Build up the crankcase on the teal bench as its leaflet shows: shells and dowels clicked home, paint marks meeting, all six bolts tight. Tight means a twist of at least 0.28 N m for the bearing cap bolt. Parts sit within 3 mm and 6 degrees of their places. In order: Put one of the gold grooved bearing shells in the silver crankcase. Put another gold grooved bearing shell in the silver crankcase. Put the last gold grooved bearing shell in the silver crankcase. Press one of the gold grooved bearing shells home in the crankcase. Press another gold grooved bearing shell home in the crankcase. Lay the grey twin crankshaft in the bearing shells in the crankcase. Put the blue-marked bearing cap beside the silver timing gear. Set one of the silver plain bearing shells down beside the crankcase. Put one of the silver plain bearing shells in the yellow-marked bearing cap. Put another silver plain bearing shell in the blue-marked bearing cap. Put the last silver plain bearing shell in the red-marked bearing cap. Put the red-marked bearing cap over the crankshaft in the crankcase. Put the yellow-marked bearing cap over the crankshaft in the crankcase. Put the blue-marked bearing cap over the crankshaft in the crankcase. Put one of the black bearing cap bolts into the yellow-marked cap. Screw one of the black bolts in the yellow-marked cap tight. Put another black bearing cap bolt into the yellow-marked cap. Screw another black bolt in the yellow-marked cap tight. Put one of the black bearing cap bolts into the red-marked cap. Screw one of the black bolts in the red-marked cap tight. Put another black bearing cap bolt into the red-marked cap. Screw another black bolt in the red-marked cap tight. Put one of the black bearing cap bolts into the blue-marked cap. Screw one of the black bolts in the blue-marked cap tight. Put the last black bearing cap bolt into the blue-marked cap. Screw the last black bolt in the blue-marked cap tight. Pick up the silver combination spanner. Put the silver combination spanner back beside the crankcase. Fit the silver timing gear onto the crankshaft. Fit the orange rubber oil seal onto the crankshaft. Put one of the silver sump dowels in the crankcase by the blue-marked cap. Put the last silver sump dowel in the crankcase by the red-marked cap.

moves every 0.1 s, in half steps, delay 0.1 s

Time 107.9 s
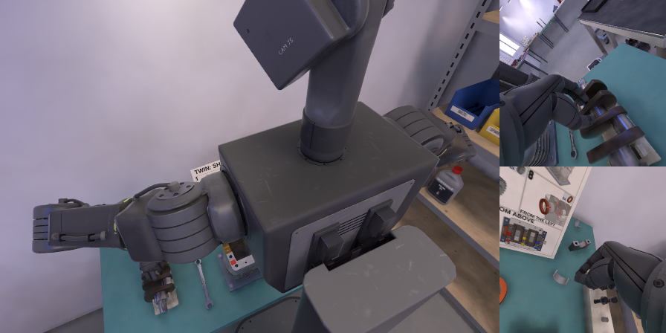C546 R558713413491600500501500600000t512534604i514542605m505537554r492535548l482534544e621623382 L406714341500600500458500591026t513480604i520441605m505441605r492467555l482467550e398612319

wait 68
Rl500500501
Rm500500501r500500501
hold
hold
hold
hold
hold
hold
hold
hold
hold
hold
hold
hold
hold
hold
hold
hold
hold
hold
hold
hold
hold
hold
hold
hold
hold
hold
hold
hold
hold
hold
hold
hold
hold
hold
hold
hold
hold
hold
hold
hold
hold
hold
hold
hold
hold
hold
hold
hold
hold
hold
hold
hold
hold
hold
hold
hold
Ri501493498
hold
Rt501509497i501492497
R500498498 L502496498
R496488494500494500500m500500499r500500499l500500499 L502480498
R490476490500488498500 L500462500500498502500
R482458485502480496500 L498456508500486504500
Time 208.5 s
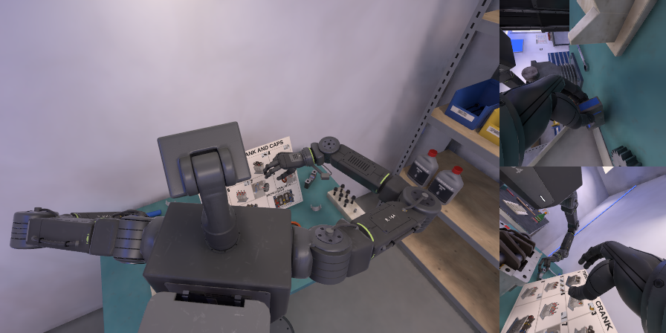C546 R507669402437578500425439475044t513511604i520567605m505567605r492534556l482533550e596650351 L420732383554567552431500572015t513479605i520452605m506452605r491464547l482465543e350646340

L490518490
L492518490
L494516492
L494514492
L496510494
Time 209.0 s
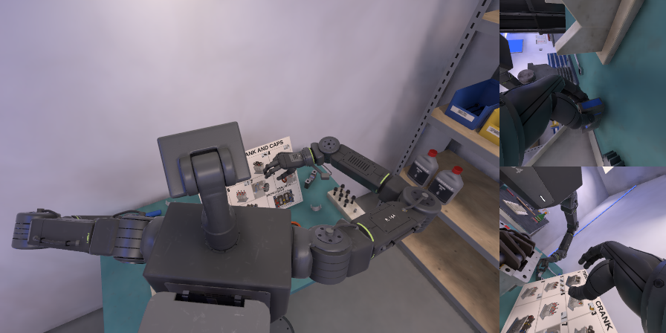C546 R507669402437578500425439475044t513511604i520567605m505567605r492534556l482533550e596650351 L419735382554567552431500572015t513479605i520452605m506452605r491464547l482465543e351648340

L498506496
L498504496
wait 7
L500498498
hold
hold
hold
L500498498
hold
Lt504479494i498511495m499506497
hold
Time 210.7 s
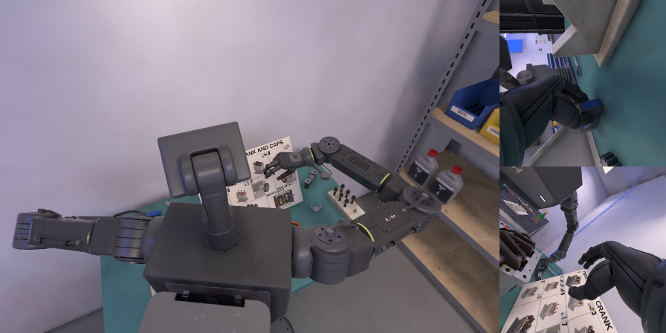C546 R507669402437578500425439475044t513511604i520567605m505567605r492534556l482533550e596650351 L418736381554567552431500572015t512479605i520452605m506452605r491464547l482465543e351648340

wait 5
Lt502487497i498507497m500504498
Lt500498500i500501500m500501500
Lt500501500i500499500m500499500
Lt500501500i500499500m500498500
Lt500501500i500498500m500498500
Lt500502500i500497500m500497500
Lt501506499i500490500m500491500r500501502l500501502
Lt501509499i500486500m500487500r500501503l500501503
Lt500505499i499488500m500489500r500503504l501502505
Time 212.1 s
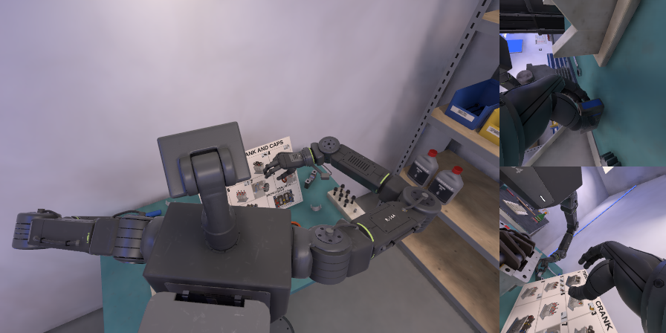C546 R507669402437578500425439475044t513511604i520567605m505567605r492534556l482533550e596650351 L418736381554567551431500572028t513485605i521444605m505444605r491465548l481466544e351648340

Lt500501500r500501505l500500503
Li499498500l500500503
Lr500499503
Lt500499500r500500502
Lr500500502l501501502
hold
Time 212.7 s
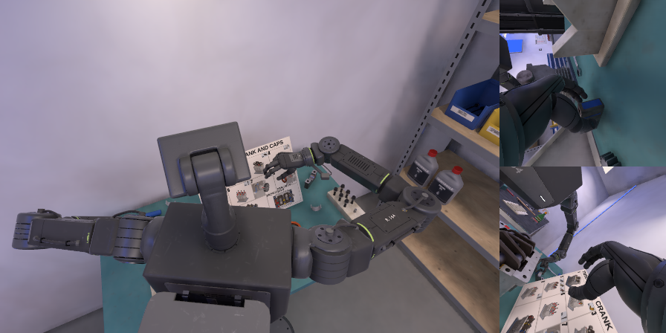C546 R507669402437578500425439475044t513511604i520567605m505567605r492534556l482533550e596650351 L418736381554567551431500572040t513487604i520435605m506435605r491466555l482467550e351648340

hold
L498484494t500504500i500495500m500495500
L494466492500498500500t500510500i500490500m500489500
L486442494500492500500t500514500i500486500m500485500
L482430503500482500500t500511500
L480440515500472500500
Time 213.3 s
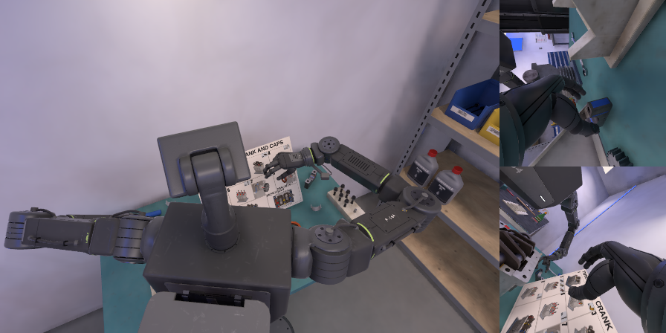C546 R507669402437578500425439475044t513511604i520567605m505567605r492534556l482533550e596650351 L417732381553567552430500571058t513496605i520425606m506425605r491466555l482467550e350644338

L483460529500464500500i500498500
L483478537502460498500
L485486538502458500500
L485490538502456500500
L485490538500456500500
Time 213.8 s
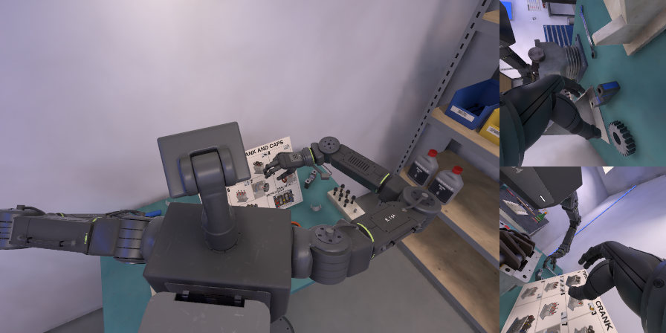C546 R507669402437578500425439475044t513511604i520567605m505567605r492534556l482533550e596650351 L413724387539567563415500552070t513502604i520419606m506419605r491466555l482467550e349636334

L485490540500456500500
L485490540500456500500
L485492540500456500500
L485492542500456500500
L481496547502456500500
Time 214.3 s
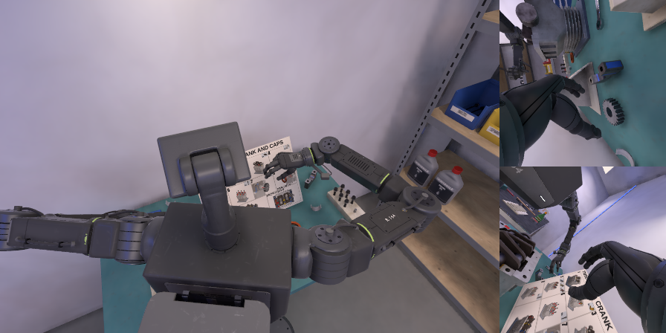C546 R507669402437578500425439475044t513511604i520567605m505567605r492534556l482533550e596650351 L408722397515567573402500520070t513502604i520419606m506419605r491466555l482467550e349635333

L480500553500458500500
L472512567500466500500
L464524581500476500500
L462530583
L464528577
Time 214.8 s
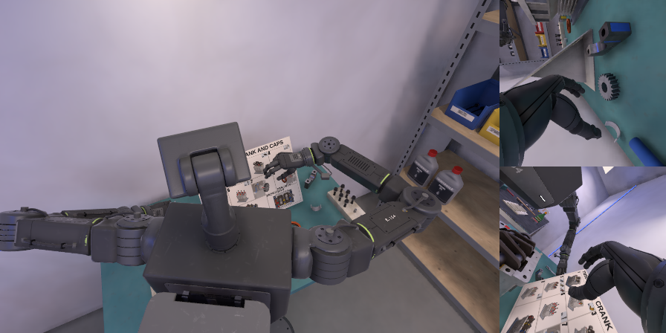C546 R507669401437578500425439475044t513511604i520567605m505567605r492534556l482533550e596650351 L403724410497567574400500495070t513502604i520419606m506419605r491466555l482467550e349639336

L472522561
L481514545
L489508524
hold
hold
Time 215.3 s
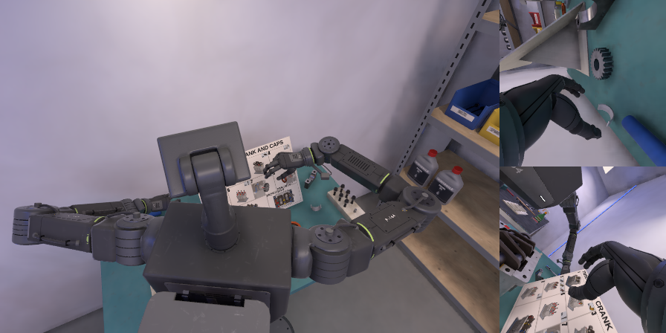C546 R507669402437578500425439475044t513511604i520567605m505567605r492534556l482533550e596650351 L398728420496567574400501494070t513502604i520419606m506419605r491466555l482467550e351645342

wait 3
Lt500501500i499499500m499505500
Lt500504500i497496500m499519494
Lt500506499i494494499m499537478
Lt500507499i494494498m500535465
Lm500522466
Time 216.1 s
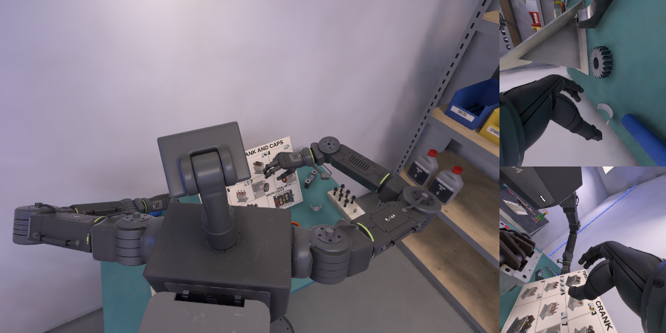C546 R507669402437578500425439475044t513511604i520567605m505567605r492534556l482533550e596650351 L398728421496567574400500494065t513506604i517415605m505441597r491466555l482467550e351645343

Lm500507482
Lm501502492
Lm501501497
hold
hold
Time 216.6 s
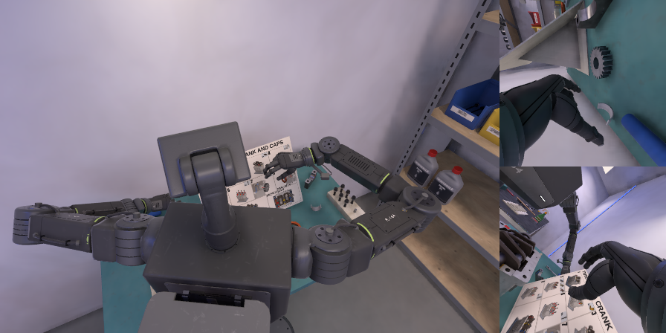C546 R507669402437578500425439475044t513511604i520567605m505567605r492534556l482533550e596650351 L398728421496567574400500494061t512510603i513411604m505463564r491466555l482467550e351645343

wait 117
L500504502t500496501i500503501
L500508506t500491501i500511502
L500516510500498502500
L498522514t500494500
L498524516t500495500i500504500
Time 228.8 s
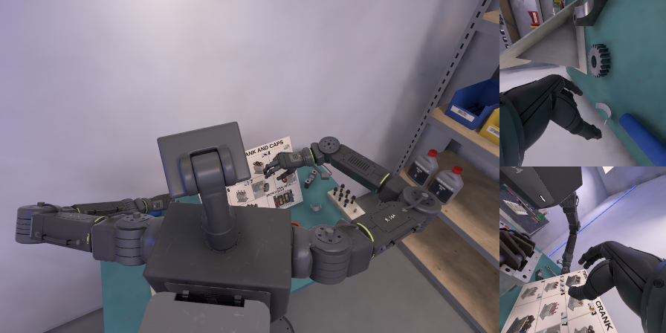C546 R507669402437578500425439475044t513511604i520567605m505567605r492534556l482533550e596650351 L398730422495567574400500494047t513502604i513421606m506463563r491466555l482467550e351646344

L498524516m500500499
L498526516t500490501i500510501m500500498r500500498l500500499
L499526518t500497500i500502500m499500500r500501500l500500499
L499522518t500492500i500507500m500500499r500500499
L500516516t500503499i500496499m500500501r500500501l500500501
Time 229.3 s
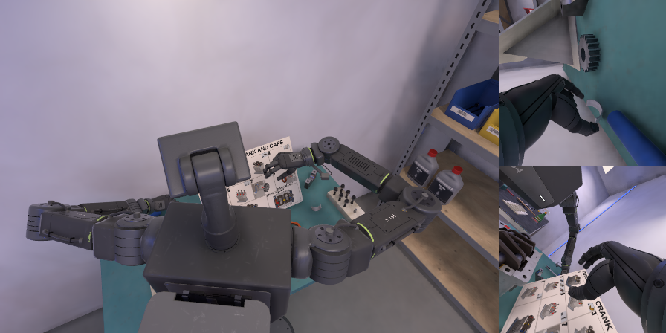C546 R507669402437578500425439475044t513511604i520567605m505567605r492534556l482533550e596650351 L397736426495567574400500493036t513494605i513428606m505463562r492467555l482467549e353650348

L500512512500498500500t500504500e509506520
L500508508t500505500
hold
hold
hold
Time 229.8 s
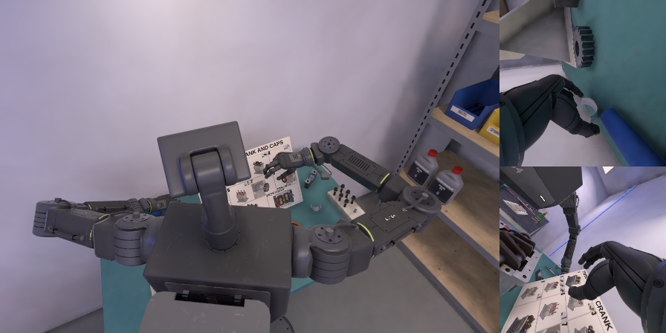C546 R507669402437578500425439475044t513511604i520567605m505567605r492534556l482533550e596650351 L397738429494567574400500492040t513497605i513425605m505463562r492466556l482467550e355652351

hold
Lt500495500i500507500
Lt500489500i500512500
Lt500489500i500513500
Lt500490500i500505500
Lt500501500
Lt500499500i500505500m500500499r500500499l500500499
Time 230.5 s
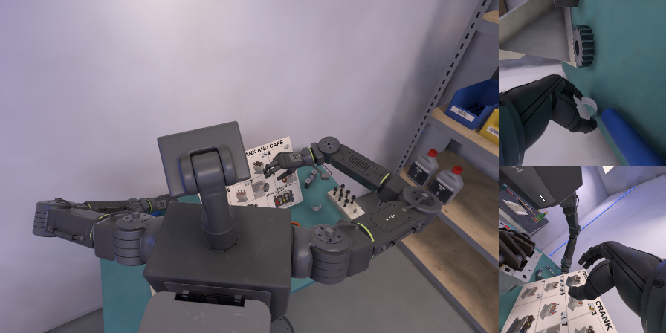C546 R507669402437578500425439475044t513511604i520567605m505567605r492534556l482533550e596650351 L397738429494567574400500492026t513488605i513436605m505463562r492466556l482467550e355652352

Lt501494499i501510498m500500497r500500498l500500498
Lt501489499i501512498r500500497l501500498
Li501510498m500500497l501500498
Lt500486498i501511498m500500497r500500498l501500498
Lr500500498
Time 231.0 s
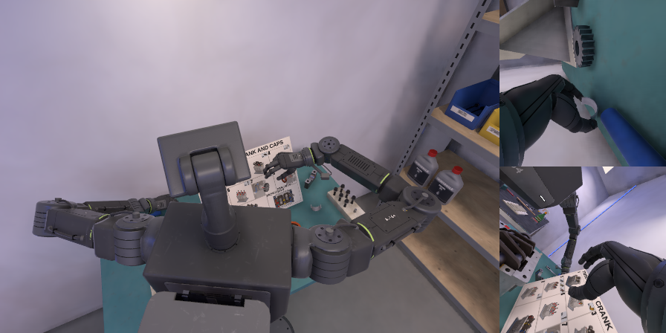C546 R507669402437578500425439475044t513511604i520567605m505567605r492534556l482533550e596650351 L397738429494567574400500492025t513488605i513438605m505463559r492466553l483467548e355652352

Li501512498m500500497r500500498l500500498
Lr500500498l500500498
hold
Lt501488498m500500498r500500498l500499498
hold
hold
Lm500499498r500499499l500499499
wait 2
R502494498 L500494498
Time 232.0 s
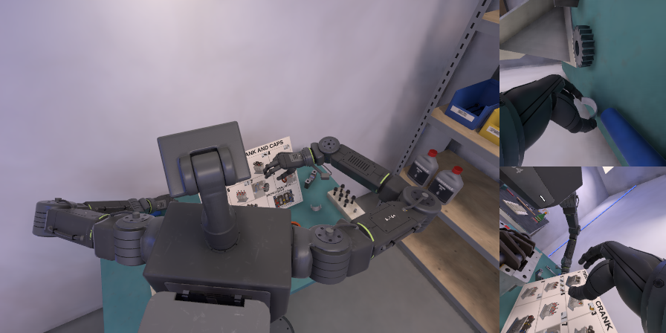C546 R507669402437578500425439475044t513511604i520567605m505567605r492534556l482533550e596650351 L397738429494567574400500492025t513488604i513438605m505462553r492466548l482465543e355652352

R502484498e500486502 L500486498r500499499e500488502
R502472496e500474502 L500472498e502474504
R500458496e498460502 L502458498e502460502
R500448496e498450502 L502446498e500448502
R500436498e498446502 L502434498e498442498
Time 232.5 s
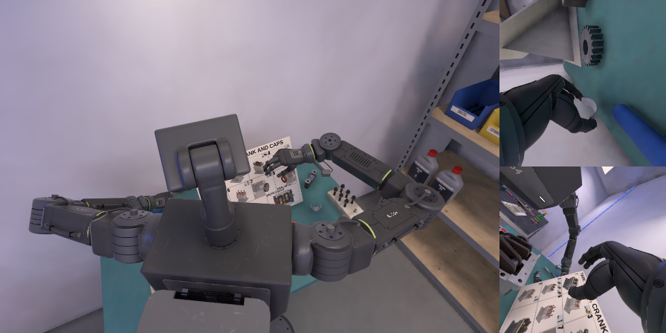C546 R507664401437578500425439475044t513511604i520567605m505567605r492534556l482533550e596646351 L397733429494567574400500492025t513488604i513438605m505462552r492465547l482465543e354648351

R502434498e500444502 L500434498e498440498
R502440498e498446502 L500440498e500446500
R502442498e500446502 L500444498e500446502
R500450498e498450502 L502450498e502452502
R500448498e498448502 L502448498e502450502
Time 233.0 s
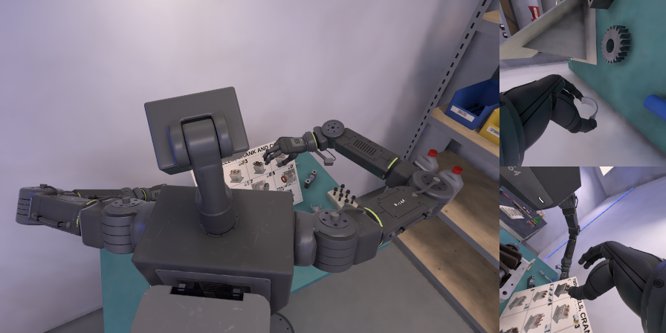C546 R508652401437578500425439475044t513511604i520567605m505567605r492534556l482533550e596635351 L397721429494567574400500492025t513488604i513438605m505462552r492465547l482465543e354636351

R500448498e498446502 L502446498e502448502
R502444498e498444502 L500442498e502444504
R502440498e500442502 L500438498e500440502
R502444496e500446502 L502444498e500446502
R500448496e500452502 L502448498e500452502
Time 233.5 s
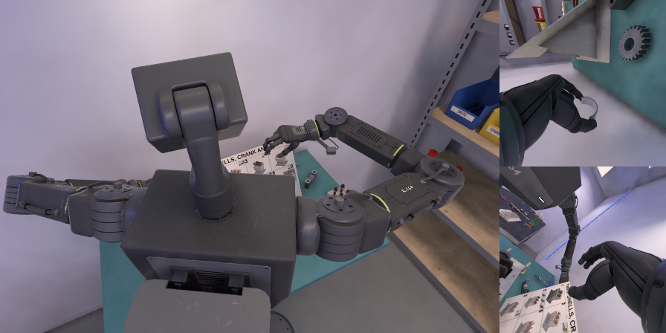C546 R508641402437578500425439475044t513511604i520567605m505567605r492534556l482533550e596623351 L397709429494567574400500492025t513488604i513438605m505462552r492465547l482465543e354625351

R500456496e498458502 L502456498e502458502
R500452498e498454502 L500450498e502452502
R502446498e498448502 L500446498e502448502
R502442498e498444502 L500442498e502444502
R502440498e500442502 L502440498e500442502
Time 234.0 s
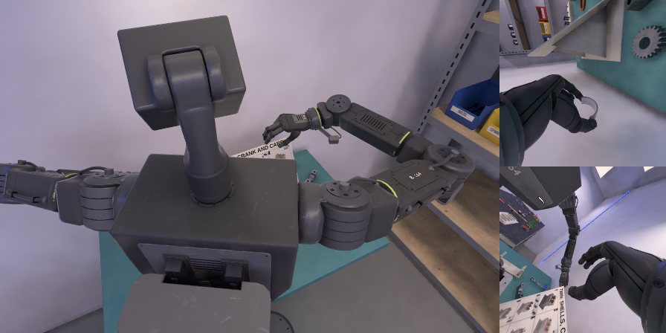C546 R507632402437578500425439475044t513511604i520567605m505567605r492534556l482533550e596613351 L397700429494567574400500492025t513488604i513438605m505462552r492465547l482465543e354614351

R500448498e500448502 L502446498e502448502
R500450498e498448502 L502448498e502450502
R500454496e498448502 L502454498e504452506
R502460496e498454500 L500460498e504458506
R502472496 L500472498
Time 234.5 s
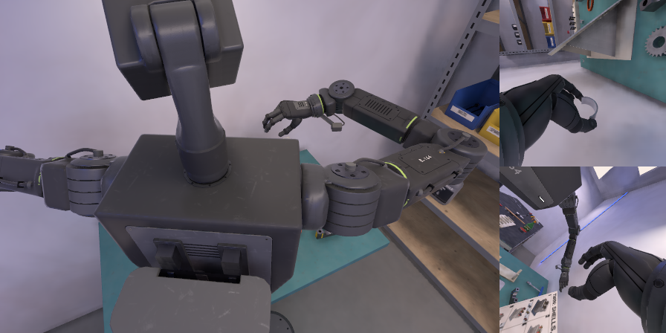C546 R507621402437578500425439475044t513511604i520567605m505567605r492534556l482533550e596602351 L397689429494567574400500492025t513488604i513438605m505462552r492465547l482465543e354603351

hold
hold
L502496498
hold
hold
R500500498t500502500i500498500m500499500 L502482486
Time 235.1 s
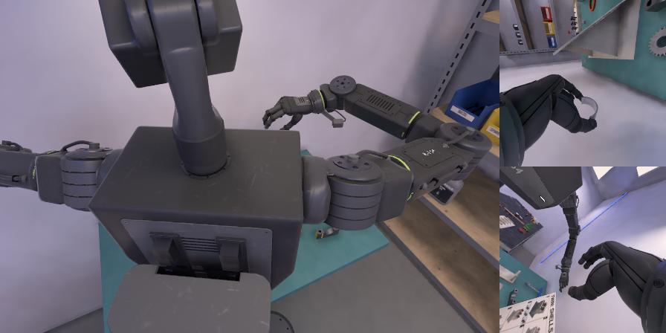C546 R507617402437578500425439475044t513511604i520567605m505567605r492534556l482533550e596598351 L397686429494567574400500492025t513488604i513438605m505462552r492465547l482465543e355600351

Rt500504500m500498500 L503462476
R498504498t501510499i500495500m500495499r500500498l500500499 L509434460
R496504496t500502500i500499500m500499500r500499500l501500500 L517416449498500496500
R494506496t500498500 L535416449494500488500
R494506496r500500501l500500501 L553430454489498476500
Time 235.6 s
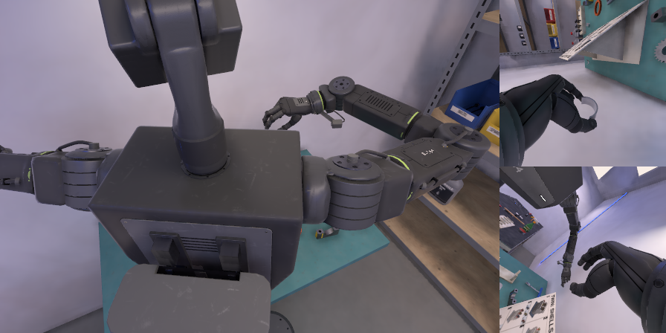C546 R507618402437578500425439475035t513517604i520564605m505564605r492534555l482533549e596599351 L398676423494567574400500492025t513488604i513438605m505462552r492465547l482465543e351594345

R494506498 L567456468485498468500
R496506500e494514502 L573480480483496462500
R496506500 L576492490481496461500
R496506498 L576496490481496459500
R494506496 L576496490481496459500
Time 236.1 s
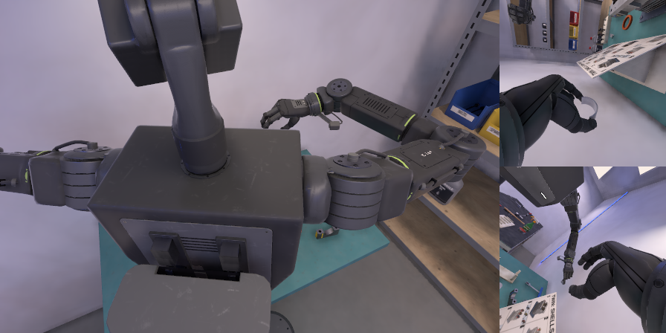C546 R506620402437578500425439475039t513513604i520565605m505565605r492534556l482533550e595600352 L412669418509575566403522488025t513488604i513438605m505462552r492465547l482465543e351591342

R494506494 L574494486479496461500
R494506496 L572492486479496461500
R494506498 L572490486477496461500
R494506498 L570490486477496461500
R494506498 L568488488477496463500
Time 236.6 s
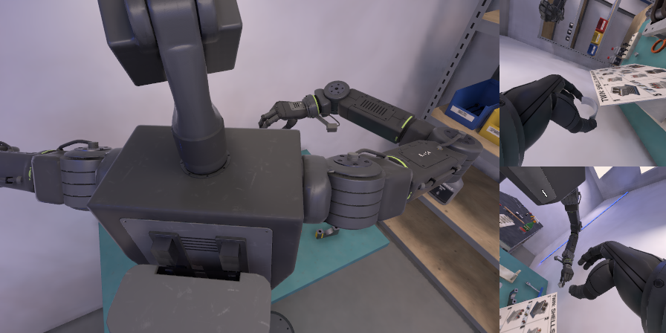C546 R504621402437578500425439475039t513513604i520565605m505565605r492534556l482533550e595602352 L428668415530579554414546480025t513488604i513438605m505462552r492465547l482465543e353596348

R496506498 L566488486477496463500
R496506496 L564486486477496463500e515520532
R494506496 L564486484475498463500
R494504496 L562484486475498463500
R494504498 L560482486475498463500
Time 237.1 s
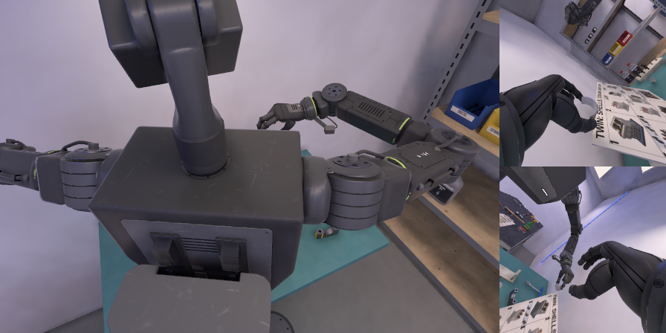C546 R503623402437578500425439475039t513513604i520565605m505565605r492534556l482533550e594603353 L442666412549576542429563468025t513488604i513438605m505462552r492465547l482465543e356600354

R494506498 L560482486475498463500
R494506498 L556482486473498463500
R494506498 L556480486473498465500
R494506498 L554478486473498465500
R494506498 L552478484473498465500
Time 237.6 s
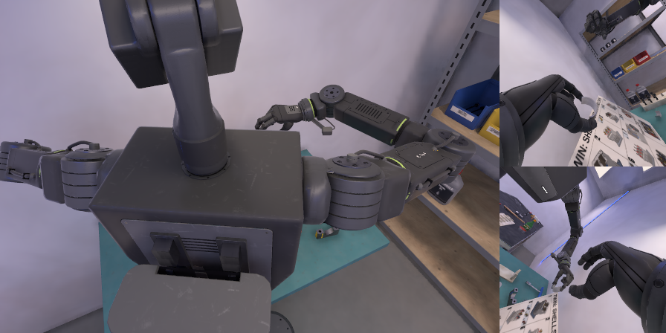C546 R502624402437578500425439475039t513513604i520565605m505565605r492534556l482533550e593604354 L453662410566569530446571455025t513488604i513438605m505462552r492465547l482465543e359605359

R494506498 L552476484473498465500
R494506496 L550476487473498465500
R494506496 L548478487471498465500
R494506496 L546478487471498465500
R494506498 L542476487471498465500
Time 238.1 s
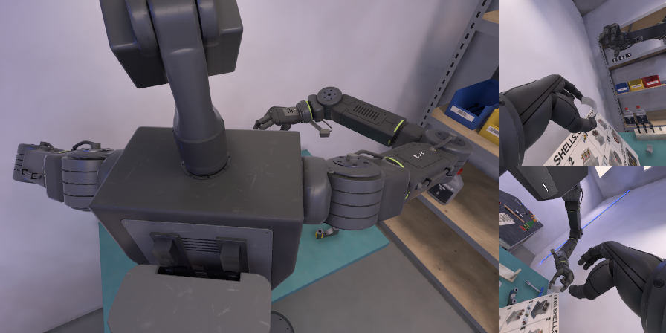C546 R500626402437578500425439475039t513513604i520565605m505565605r492534556l482533550e593605354 L465657407583553518467572439025t513488604i513438605m505462552r492465547l482465543e363610362

R494506498 L542476487473500465500e525520519
R494506498 L540476489473500465500
R494506498 L538478489471500465500
R494506498 L538476489471500467500
R492506496 L536476489471500467500
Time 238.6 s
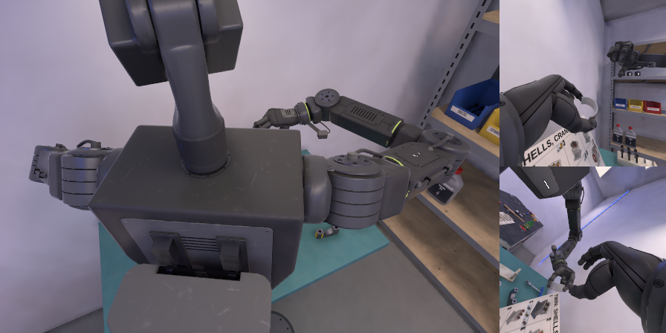C546 R499627402437577500425439475039t513513604i520565605m505565605r492534556l482533550e592605355 L473652405593536510483565426025t513488604i513438605m505462552r492465547l482465543e368615366

R492506496 L534476489471500467500
R494506496 L532476489471500467500
R494506498 L530476491471500467500
R494506498 L530476491471500467500
R494506498 L526478493473500469500
